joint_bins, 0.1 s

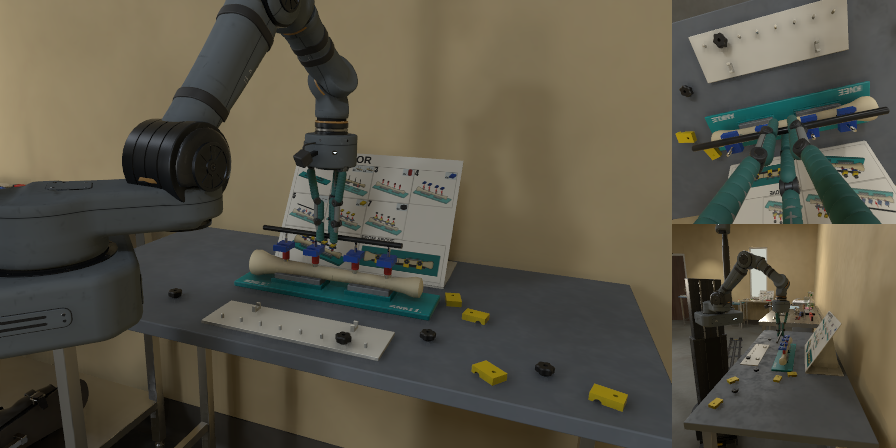R joints 2 -37 32 96 -17 62 -55, 534 210 990, -1 -1 -100, -95 31 1, 17. Torso joints 799. Base. Camera 109 -679 1273, 43 87 -26, 90 -44 2

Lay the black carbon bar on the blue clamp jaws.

128 128 132 127 129 125 129 19 128 128 128 128
